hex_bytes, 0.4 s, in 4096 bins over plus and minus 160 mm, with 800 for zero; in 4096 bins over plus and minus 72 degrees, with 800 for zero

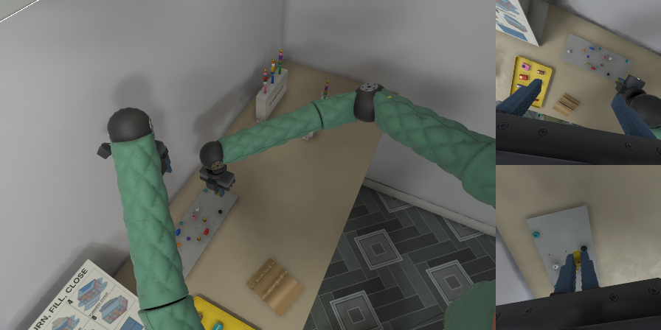R -123 1011 644, -1 100 0, 89 1 -46, 9. L -246 702 465, 0 100 0, 33 0 94, 110. Base. Camera 1123, -2 80 60, 100 2 0

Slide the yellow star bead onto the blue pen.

C7997C73E8057FD7F1EDF8017FC800800800800000800800800
